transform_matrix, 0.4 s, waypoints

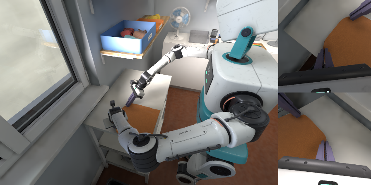R 589 -55 799, 43 37 -82, 65 -76 0, 5. L 592 144 799, 30 -29 -91, -70 -72 0, 6. Base. Camera 254 578 1545, 27 -70 -66, -94 -34 -2
right matrix: 0.627 0.647 0.434 0.589 0.532 -0.762 0.368 -0.055 0.569 0.001 -0.822 0.799; gripper: 0.005
left matrix: 0.652 -0.697 0.299 0.592 -0.633 -0.717 -0.291 0.144 0.417 0.000 -0.909 0.799; gripper: 0.006
base: 0.000 0.000 0.000

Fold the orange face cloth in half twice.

right matrix: 0.634 0.643 0.428 0.583 0.534 -0.765 0.359 -0.051 0.559 0.001 -0.829 0.793
left matrix: 0.652 -0.698 0.294 0.586 -0.640 -0.716 -0.280 0.142 0.406 -0.005 -0.914 0.793
